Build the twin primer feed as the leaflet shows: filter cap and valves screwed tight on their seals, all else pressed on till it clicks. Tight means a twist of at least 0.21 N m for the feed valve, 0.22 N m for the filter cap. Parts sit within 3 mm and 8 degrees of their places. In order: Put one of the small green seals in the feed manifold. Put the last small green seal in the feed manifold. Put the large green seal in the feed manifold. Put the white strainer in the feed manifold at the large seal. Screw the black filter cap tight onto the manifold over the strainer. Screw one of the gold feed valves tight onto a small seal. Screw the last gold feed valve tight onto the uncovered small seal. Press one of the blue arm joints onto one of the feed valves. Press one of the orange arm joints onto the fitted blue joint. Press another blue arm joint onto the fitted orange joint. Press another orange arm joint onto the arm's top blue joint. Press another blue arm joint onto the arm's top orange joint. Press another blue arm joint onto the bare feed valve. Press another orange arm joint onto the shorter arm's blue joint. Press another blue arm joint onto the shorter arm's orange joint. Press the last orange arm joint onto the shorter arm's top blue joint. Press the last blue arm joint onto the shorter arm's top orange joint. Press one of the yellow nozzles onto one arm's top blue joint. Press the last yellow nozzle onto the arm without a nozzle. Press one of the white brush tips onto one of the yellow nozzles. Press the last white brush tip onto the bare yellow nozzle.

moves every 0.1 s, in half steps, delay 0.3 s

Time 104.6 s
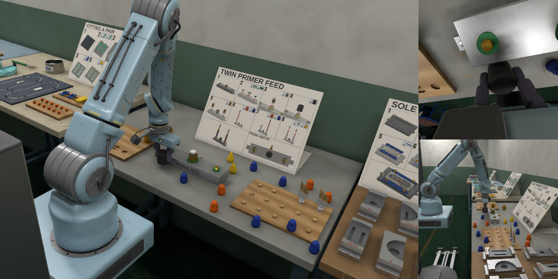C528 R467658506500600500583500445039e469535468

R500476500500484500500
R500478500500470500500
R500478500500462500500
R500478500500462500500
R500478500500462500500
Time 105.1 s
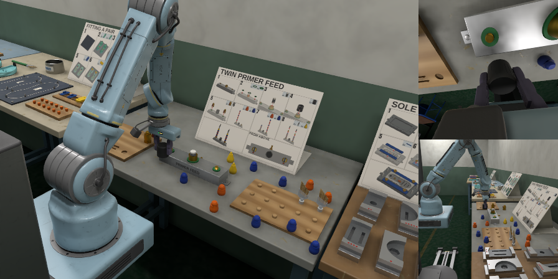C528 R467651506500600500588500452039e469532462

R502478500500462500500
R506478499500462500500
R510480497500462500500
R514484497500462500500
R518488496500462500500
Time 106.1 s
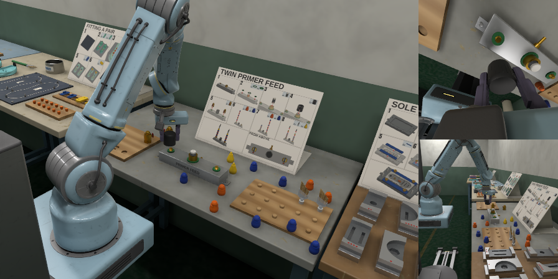C528 R472642505500600500597500526039e477529451

R521500494500462500500
R523500494500462500500
R522500496500462500500
R523500494500462500500
R523502494500462500500
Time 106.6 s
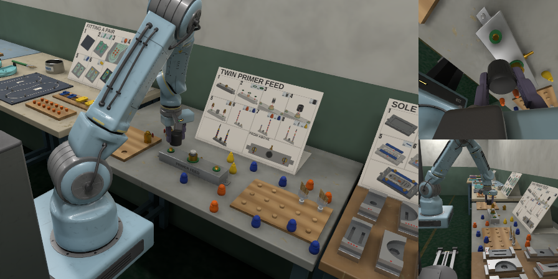C528 R478641503500600500581500558039e483531447

R521500494500462500500
R520500496500462500500
R520500496500464500500
R521500494500462500500
R523500494500462500500
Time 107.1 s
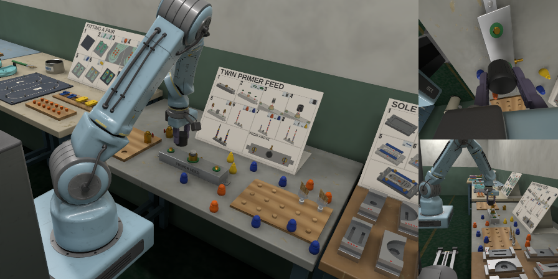C528 R483641502500600500558500581039e488532445

R523500494500462500500
R523500494500462500500
R521500494500462500500
R520502496500462500500
R523502494500462500500
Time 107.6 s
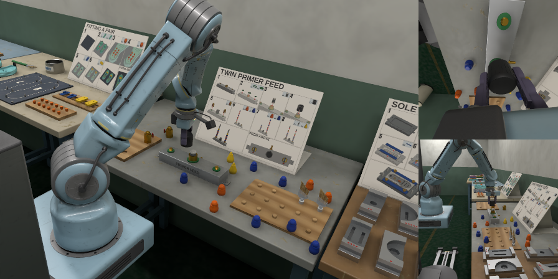C528 R490641500500600500522500598039e494535440

R523502492500462500500e526514482
R521502494500462500500
R520506496500462500500
R518508496500462500500
R512514497500462500500
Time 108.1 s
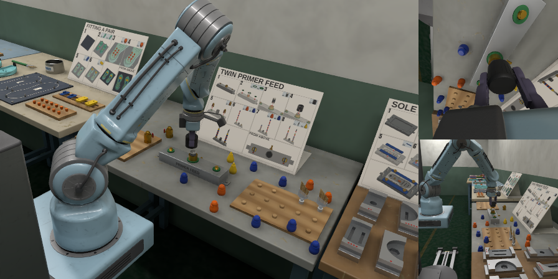C528 R495642499500600500489500599039e499537437

R504518498500466500500
R502512500500478500500
R500504500
hold
hold
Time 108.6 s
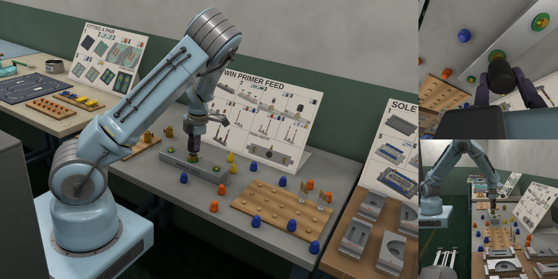C528 R498645498500600500457500590039e503541436

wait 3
R500502500
R500506502
R502510502
R502510502
R500510500
R498510500
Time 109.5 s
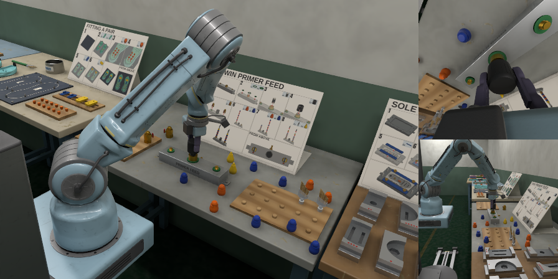C528 R499646498500600500456500590039e504542436

R500510500
R500508500
R500506500
R498504500
R500504500
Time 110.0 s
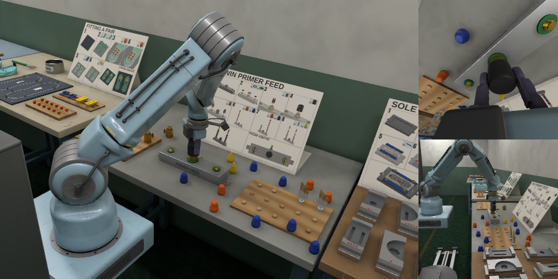C528 R499649498500600500456500590039e505543437

R500506500
R500506500
R500506500
R500506500
hold
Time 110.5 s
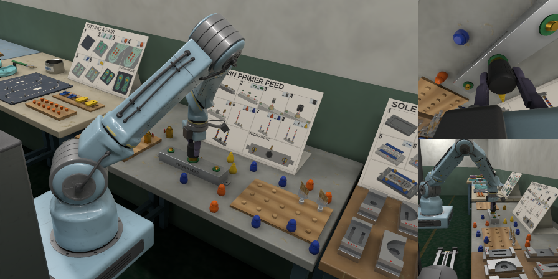C528 R498650498500600500456500590039e506544438

R500504500
R500506500
R500506500
R500506500
R500506500
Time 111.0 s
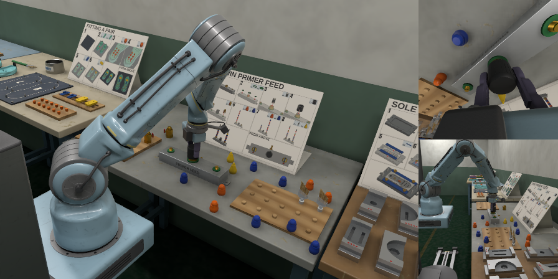C528 R498652498500600500456500590039e506545439

R500500500
hold
hold
hold
hold
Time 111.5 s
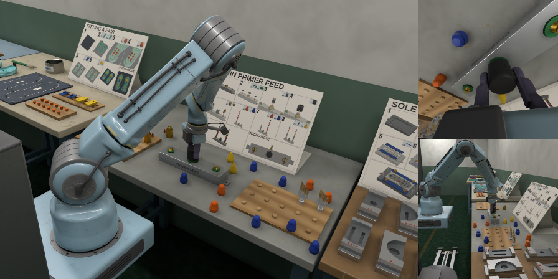C528 R498653498500600500456500590039e506545439

hold
R500500500500502500500
R498502500500514500500
R496502500500530500500
R494504499500538500500
R494502499500540500500
R494502499500540500500
R494502501500540500500
R494504501500540500500
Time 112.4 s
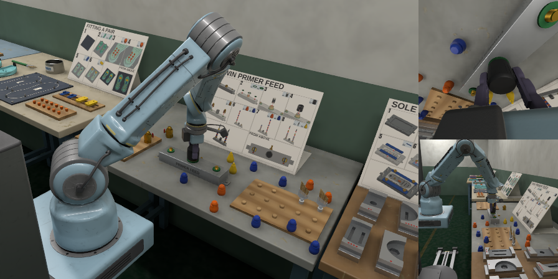C528 R497653498500600500480500598039e504544441

R494502501500538500500
R494502501500540500500
R494502503500540500500
R494502503500540500500
R494502503500538500500
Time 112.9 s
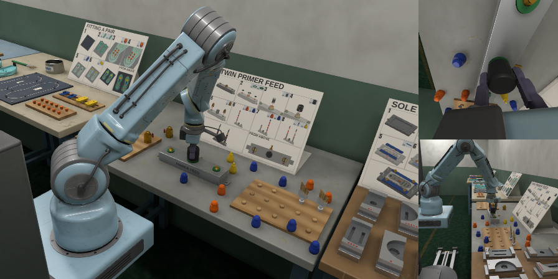C528 R495653498500600500517500599039e500541443

R494502503500538500500
R493502505500540500500
R493504505500540500500
R495502506500538500500
R495502506500538500500
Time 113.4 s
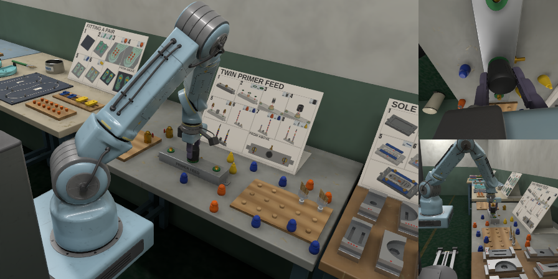C528 R494653498500600500548500587039e497540445

R495502506500540500500
R495502508500540500500
R495502508500538500500
R497502508500538500500
R497502508500538500500
